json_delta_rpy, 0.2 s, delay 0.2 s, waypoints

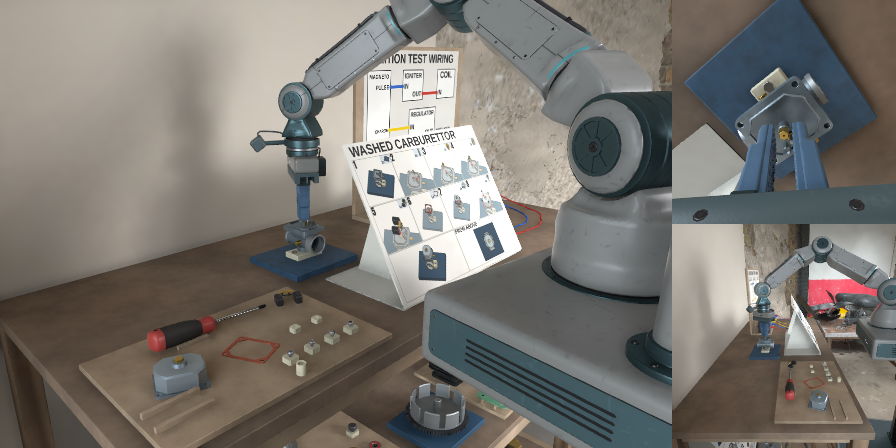R 655 65 108, 0 0 -100, 91 -41 0, 13. Base. Camera -223 633 407, 77 -57 -30, -60 -80 0

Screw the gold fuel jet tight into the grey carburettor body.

{"arm": {"position": {"x": 0.1, "y": 0.2, "z": 0.0}, "grip": 0.00}, "base": {"forward": 0.0, "left": 0.0, "turn_left": -0.1}}
